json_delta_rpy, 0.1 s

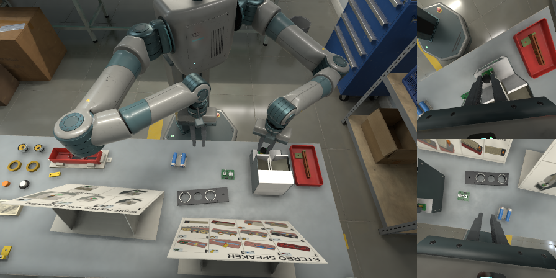R 434 -216 176, 14 -9 -99, -52 -85 0, 24. L 562 19 110, 0 0 -100, 79 62 0, 25. Base. Camera 823 -392 919, -45 25 -86, 50 87 0

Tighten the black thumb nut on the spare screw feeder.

{"left": {"position": {"x": 0.1, "y": 0.5, "z": 0.0}, "rotation": {"roll": 0.2, "pitch": -0.1, "yaw": 0.0}, "grip": 0.18}}
